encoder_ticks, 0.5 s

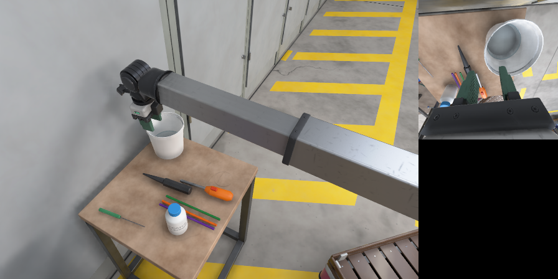R joints -43 92 325 329 -6 -91 -9, 832 798 771, 8 -6 -99, 78 -61 10, 40. Camera 112 780 1371, 69 -16 -71, -26 -97 -3
1563,3091,325,329,1983,1016,1942,40

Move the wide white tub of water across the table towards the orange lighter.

1564,3050,326,330,1983,1057,1945,40
